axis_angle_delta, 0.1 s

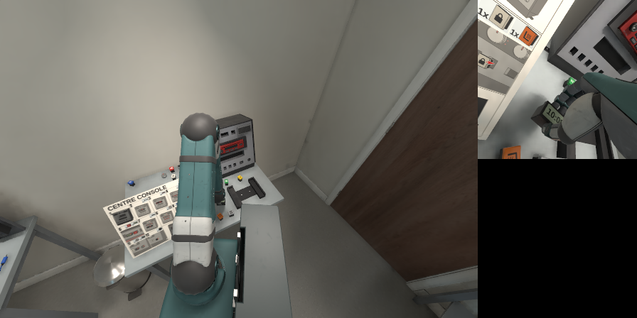R 82 -388 87, -8 6 -100, 13 -99 -7, 25, tips 15 26 124, 21 66 125, 4 66 125. Base. Head -86 45. Camera -55 91 902, 4 -71 -70, -100 -6 0

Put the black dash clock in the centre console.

position: 0.9 -1.8 1.2; rotation: -0.93 -0.06 0.37 2.7; gripper: 1.0; thumb: 0.2 2.1 -0.7; index: 0.0 -1.4 -0.4; middle: 0.0 -0.8 -0.3
base: 0.0 0.0 0.0
head: 0.1 0.0
